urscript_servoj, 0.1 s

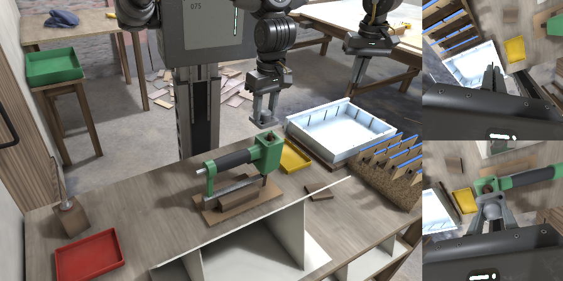R joints 119 -5 -114 87 -65 30 -7, 510 19 269, 1 0 -100, 17 -99 0, 37. L joints 134 36 -126 108 -72 30 130, 500 306 326, 0 0 -100, -42 -91 0, 3. Torso joints 755. Base. Camera 1093 -322 687, -75 25 -61, 31 95 1
servoj([2.0831, -0.0889, -1.9842, 1.5157, -1.1305, 0.5282, -0.1243]) # right
rq_move(168) # right
servoj([2.3321, 0.6296, -2.2058, 1.8763, -1.2574, 0.5266, 2.2736]) # left
rq_move(247) # left
set_torso([0.755])
set_base([0.000, 0.000, 0.0000])

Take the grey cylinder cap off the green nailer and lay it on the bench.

servoj([2.1144, -0.0127, -1.9234, 1.7308, -1.1235, 0.4805, 0.0133]) # right
rq_move(254) # right
servoj([2.3322, 0.6300, -2.2060, 1.8768, -1.2573, 0.5256, 2.2736]) # left
rq_move(255) # left
set_base([0.000, 0.000, 0.0001])
